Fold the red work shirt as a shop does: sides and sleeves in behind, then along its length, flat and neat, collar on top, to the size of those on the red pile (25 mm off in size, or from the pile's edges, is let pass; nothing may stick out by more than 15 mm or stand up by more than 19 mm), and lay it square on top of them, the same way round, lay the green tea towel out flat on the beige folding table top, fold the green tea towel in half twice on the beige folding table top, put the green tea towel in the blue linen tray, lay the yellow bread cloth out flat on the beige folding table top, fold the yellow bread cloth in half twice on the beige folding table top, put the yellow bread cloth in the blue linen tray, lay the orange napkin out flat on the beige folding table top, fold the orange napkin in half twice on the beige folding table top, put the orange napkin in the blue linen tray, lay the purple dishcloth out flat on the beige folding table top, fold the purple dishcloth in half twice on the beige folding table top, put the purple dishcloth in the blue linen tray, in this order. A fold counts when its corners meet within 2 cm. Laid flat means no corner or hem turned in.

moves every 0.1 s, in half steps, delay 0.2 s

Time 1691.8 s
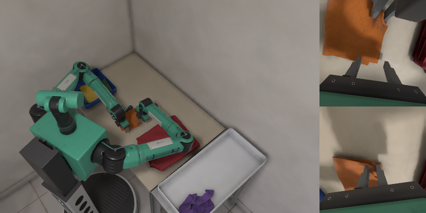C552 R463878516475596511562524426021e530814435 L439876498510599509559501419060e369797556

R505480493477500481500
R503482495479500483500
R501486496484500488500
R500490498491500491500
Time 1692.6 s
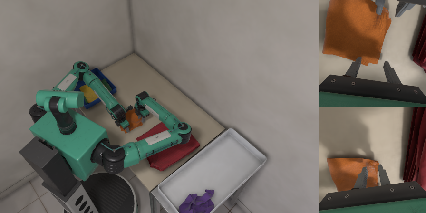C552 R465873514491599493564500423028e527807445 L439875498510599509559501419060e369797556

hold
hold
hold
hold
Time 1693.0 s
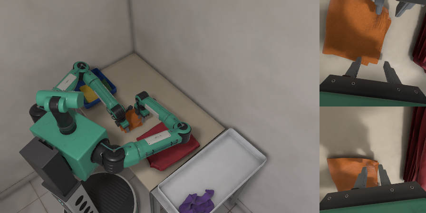C552 R465873514491599493564500423029e527807446 L439876498510599509559501419060e369797556

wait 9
R500496500 L500498498500504500500
R500494502 L500500498498508502503
R501490508 L500502498497516505500
R502488514 L502502498497522506492
R502484518 L502502498497528508500
R503482520 L501504496495532509500
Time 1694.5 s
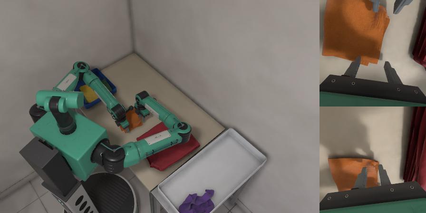C552 R465872515491599493564500423029e527806446 L439876498509599507554501416063e369796556

R503480522 L501504496493534509500
R501482524 L503506495495532509496
R502482526 L503506495499524508500
R502480530 L501508496501516506500
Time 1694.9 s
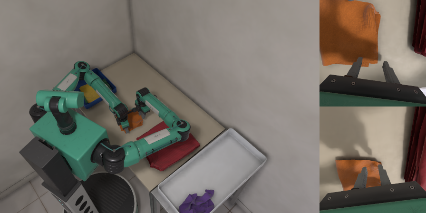C552 R466868520491599493564500423029e525804449 L440877498503600502531501405051e372795555

R502480530 L501510496503508504500
R500482528 L501510496504504501500
R501486520 L502508498506500501500
R500492512
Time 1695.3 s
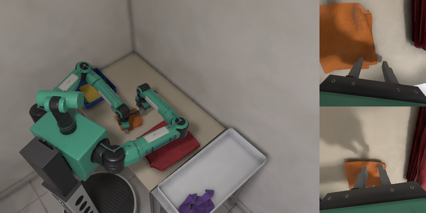C552 R467865526491599493564500423029e523803452 L440879497499600502521502402051e374796554

hold
R498498500
hold
hold
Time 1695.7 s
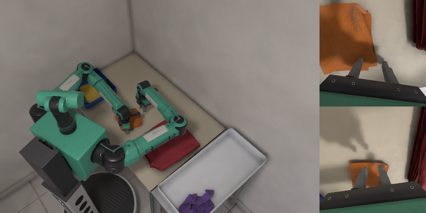C552 R467864529491599493564500423029e522802455 L441880497499600505521505402051e376796553

L498506498
L498512498
L498510498
L500502498
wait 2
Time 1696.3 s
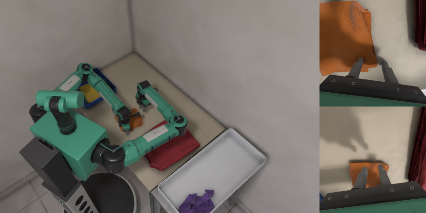C552 R467864529491599493564500423029e522802455 L441882497499600505521505402051e376797553

hold
L498504498
L498508498
L498510498
L498512500
hold
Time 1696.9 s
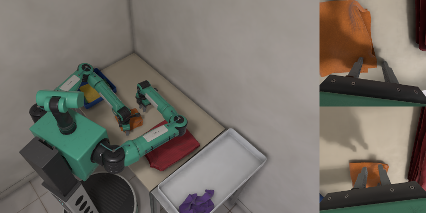C552 R467864529491599493564500423029e522802455 L441883497499600505521505402051e376798553

hold
L498510500
hold
hold
hold
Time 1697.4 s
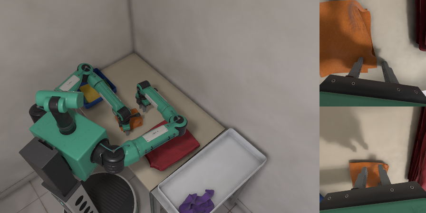C552 R467864529491599493564500423029e522802455 L441883497499600505521505402051e376798553

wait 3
L498510500500500500496
L498510502
L496508503498500500496
L497508505
L497510505500500500496
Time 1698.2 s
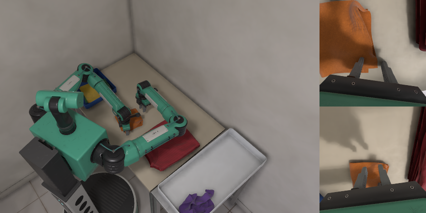C552 R467864529491599493564500423029e522802455 L441883497499600505521505402047e376798553

L497510506
L497510505500500500496
L495508507
L495508505500500500497
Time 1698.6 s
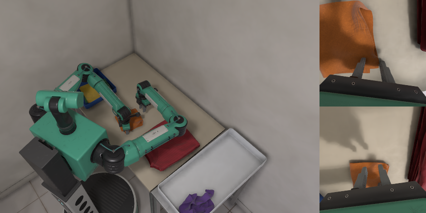C552 R467863529491599493564500423029e522802455 L441883498499600505521506402035e376797553

L497510505
L497510505500500500496
L495508507
L495510507500500502495
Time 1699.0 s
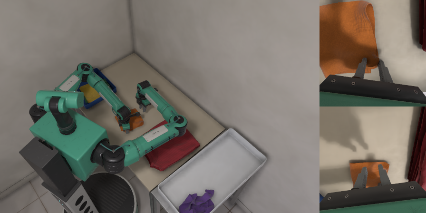C552 R467864529491599493564500423029e522802455 L441883499499600506521506402032e375797553

hold
L497510505502500502496
L495508507
L495510507502500500495
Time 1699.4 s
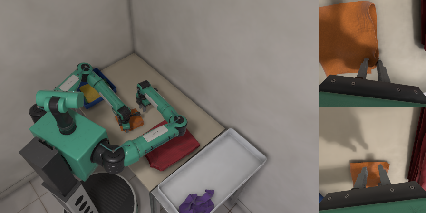C552 R467863529491599493564500423029e522802455 L440883500498600506521507402024e375797553

R498498500 L495510507502500500500
L495510505502500502500
L497508505
hold
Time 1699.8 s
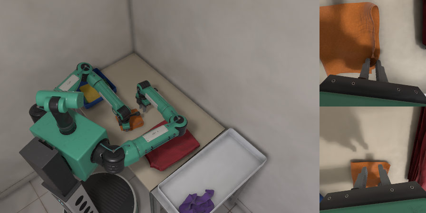C552 R467863529491599493564500423029e522802455 L440883501499600508520508402016e375796554

hold
hold
L496508503498498500497
L497506505494498499500
L495506505494498497496
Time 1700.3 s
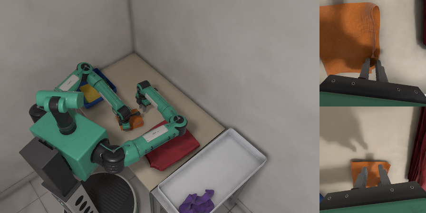C552 R467863529491599493564500423029e522802455 L440883501498600508520508402015e375796554

L495506505
L497506505500500500497
L497504505502500502500
L497504505504500501497
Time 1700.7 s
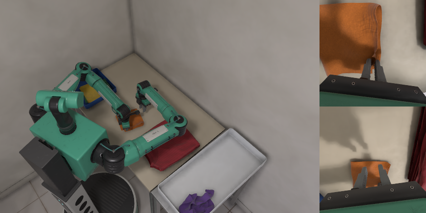C552 R467863529491599493564500423029e522802455 L440883502500600505521505402010e373797555

L497504505504500501500
L496504503504500501500
L496506501506500501500
L498506500506500501500
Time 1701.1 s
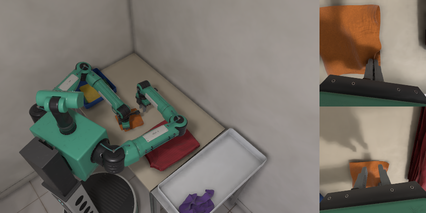C552 R467863529491599493564500423029e522802455 L440883503499600507521507403002e373796554

hold
L496504501
hold
hold
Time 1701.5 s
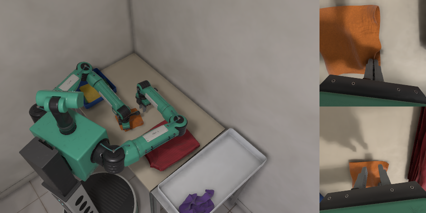C552 R467863529491599493564500423029e522802455 L440883503498599510521510403002e375796554

hold
hold
L498502500
hold
hold
L496500501
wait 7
L498498500498500500500
L498494500494500499500
L497486505488500498500
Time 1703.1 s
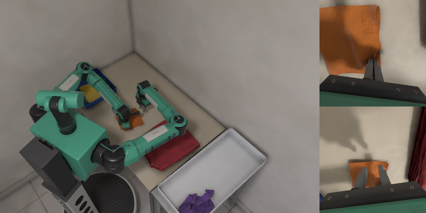C552 R467863529491599493564500423029e522802455 L440883503498599510521510403002e375796554

L493480507483500496500
L491476509488498498500
L489476510496494499500
L493478511500494500500
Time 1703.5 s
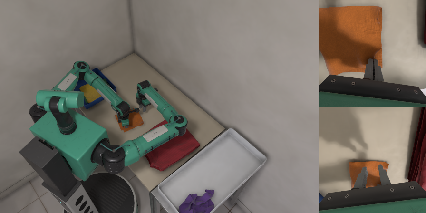C552 R467863529491599493564500423029e522802455 L438879504499600501522501402002e368795556

L493480511500494500500
L495484509
L495490505500498500500
hold
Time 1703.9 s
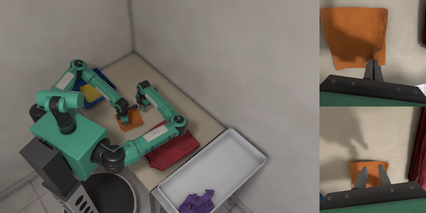C552 R467863529491599493564500423029e522802455 L437875507500600500526500403002e365793558

L498498500
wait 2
L497500496
L497502494
L497506490500502500500
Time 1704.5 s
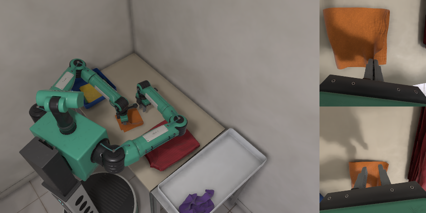C552 R467863529491599493564500423029e522802455 L437875507500600500526500403002e364792558

L496510486
L496512484500504500500
L496514484500504500500
L496514482500504500500
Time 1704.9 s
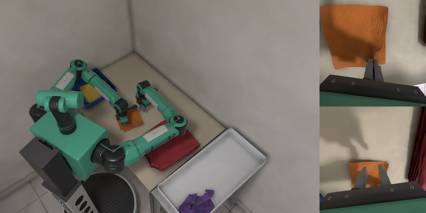C552 R467863529491599493564500423029e522802455 L437877505499600500525500403002e365793557

L498514482500504500500
L498514484
L498512488
L499508490500502498500
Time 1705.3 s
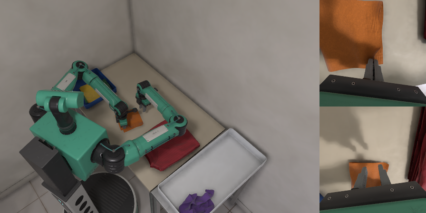C552 R467863529491599493564500423029e522802455 L436880502499600500522500402002e367796557

L499504494
L497502496
hold
hold
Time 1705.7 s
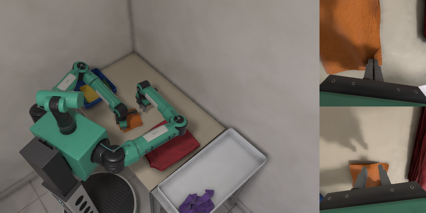C552 R467863529491599493564500423029e522802455 L436882501500600500521500402002e368797556

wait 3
L500498498500500500505
L501496494500500500515
L501496490
L500496486500500500515
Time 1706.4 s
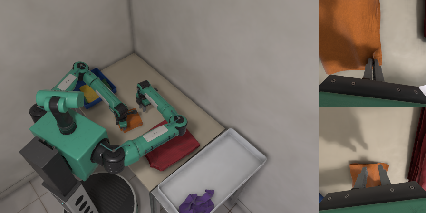C552 R467864529491599493564500423029e522802455 L436882500500600500521500402017e368797556

L502496484
L504496481500500500514
L504498481
L502498482500500500504
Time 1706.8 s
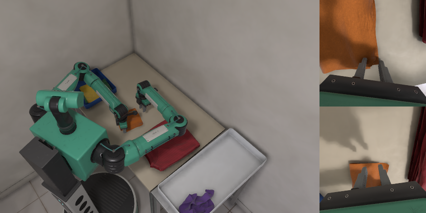C552 R467863529491599493564500423029e522802455 L437881498500600500521500402042e370797556

L500498486
hold
L499500496
hold
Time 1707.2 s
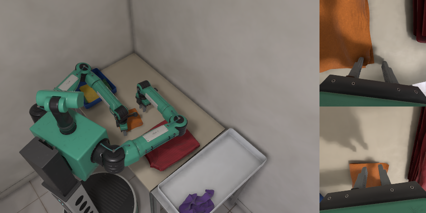C552 R467863529491599493564500423029e522802455 L437881495500600500521500402050e372798555

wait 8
L496494501
L494492503
L493492505
L493492505
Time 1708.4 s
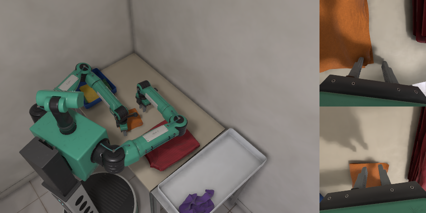C552 R467864529491599493564500423029e522802455 L437881495500600500521500402050e372798555

hold
hold
hold
L498506502506500501500
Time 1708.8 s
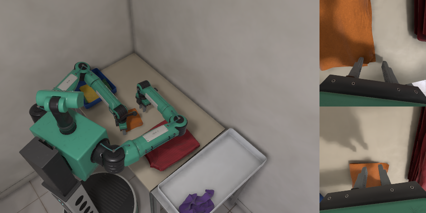C552 R467863529491599493564500423029e522802455 L436880496500600500521500402050e371797555

L497512505510500503500
L497510505
hold
hold
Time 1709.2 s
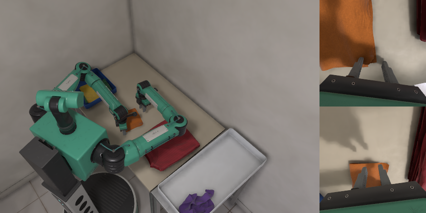C552 R467863529491599493564500423029e522802455 L436881496499600504521504402050e373797555

hold
L498500498
L498506498
L498510498
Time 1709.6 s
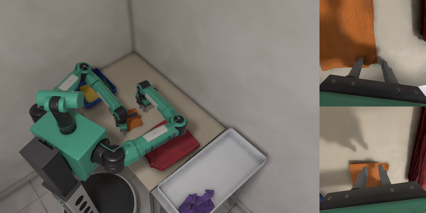C552 R467863529491599493564500423029e522802455 L436882497499600505521505402050e373797554

L500512498
L500512498
L498514500
hold
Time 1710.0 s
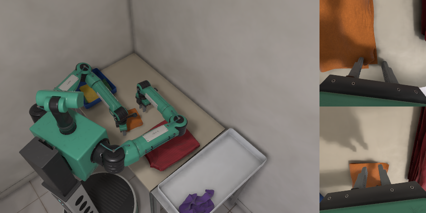C552 R467863529491599493564500423029e522802455 L436883497499600505521505402050e373798554

L498512498
hold
hold
L498510498
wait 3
L498510500500500500496
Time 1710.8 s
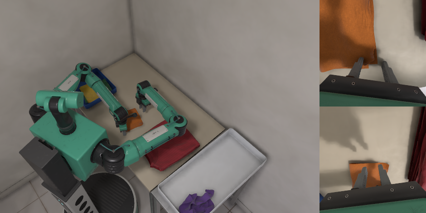C552 R467864529491599493564500423029e522802455 L436883497499600505521505402050e373798554

L498510502
L499510504500500500495
L497510505
L497510505500500500497
L497510505
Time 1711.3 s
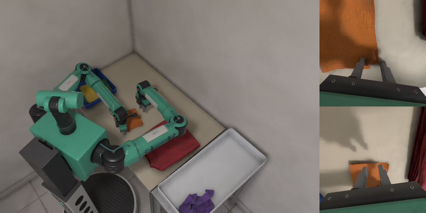C552 R467863529491599493564500423029e522802455 L436883497499600505521505402042e373798554

L497510505500500500496
L497510506
L497510505500500500497
L497510506
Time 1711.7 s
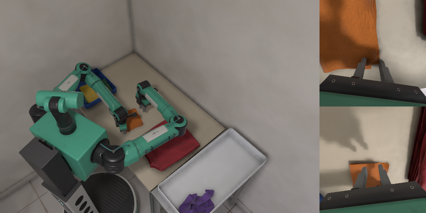C552 R467863529491599493564500423029e522802455 L436883498499600506521506402035e372797555

L497510505500500502496
L495510507
L497510505500500500496
L495510507
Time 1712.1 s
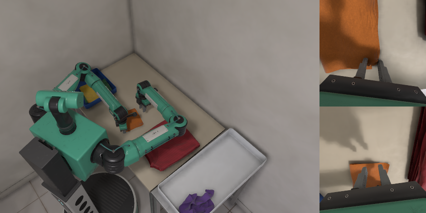C552 R467863529491599493564500423029e522802455 L436883499498600507521507402028e372797555

L495510505502500502496
L497510506
L497510505502498502496
L495510507
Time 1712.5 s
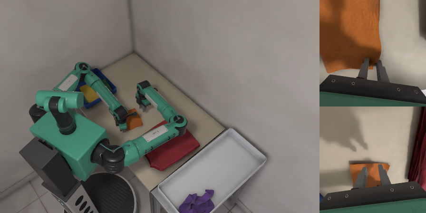C552 R467863529491599493564500423029e522802455 L435883500498600508520508402021e372797555

L495510505500500500500
hold
hold
L496512503
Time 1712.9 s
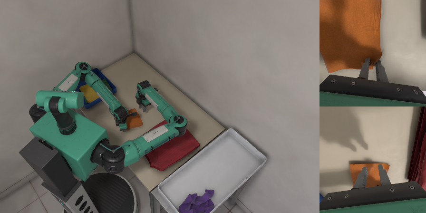C552 R467863529491599493564500423029e522802455 L435883500498600509521509403018e372797555

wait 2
L496510503500498502497
L495510505503498504500
L495510505505498503495
L495510505504500501500
L497510505504500501496
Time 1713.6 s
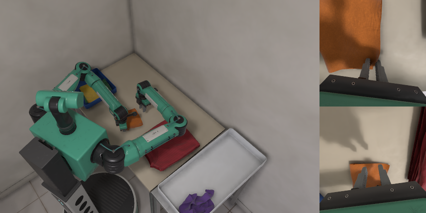C552 R467863529491599493564500423029e522802455 L435883501498600509521510403015e372796555

L495510505
L497510505500500500497
L495508505
L495508505500500502497
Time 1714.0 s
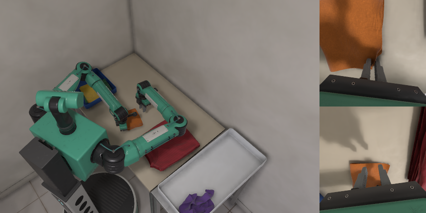C552 R467863529491599493564500423029e522802455 L435883501497599512521513403009e373796554

L497510505
L496510503
hold
hold
